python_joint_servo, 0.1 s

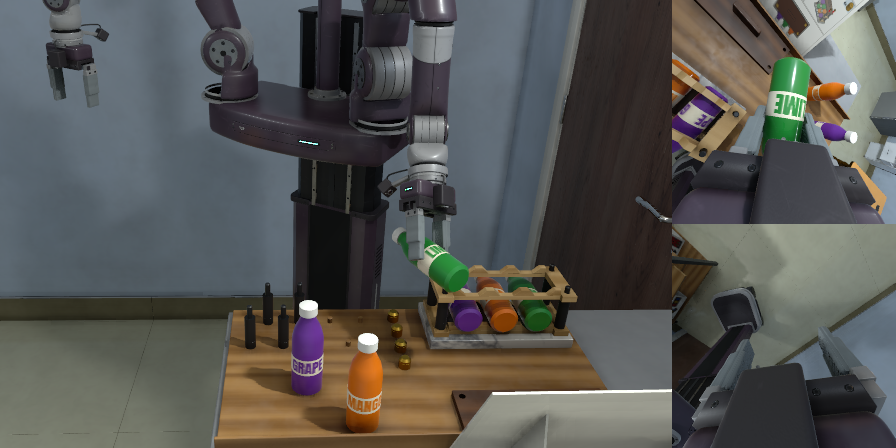R joints 65 18 9 111 0 41 -65, 213 -512 316, 0 0 -100, 0 -100 0, 94. L joints 47 -3 62 117 -21 -34 41, 319 401 213, 54 29 -79, 80 -46 38, 51. Torso joints 882. Base. Camera 1273 692 752, -80 -40 -44, -46 89 4
right.servo_j([1.130, 0.318, 0.161, 1.942, 0.001, 0.724, -1.131])
right.gripper.move(0.094)
left.servo_j([0.819, -0.051, 1.076, 2.038, -0.358, -0.586, 0.708])
left.gripper.move(0.051)
torso.move(0.882)
base.move(0.000, 0.000, 0.000)

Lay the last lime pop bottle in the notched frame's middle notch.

right.servo_j([1.130, 0.317, 0.161, 1.943, 0.000, 0.721, -1.130])
left.servo_j([1.086, -0.046, 1.063, 2.058, -0.595, -0.562, 0.517])
left.gripper.move(0.041)
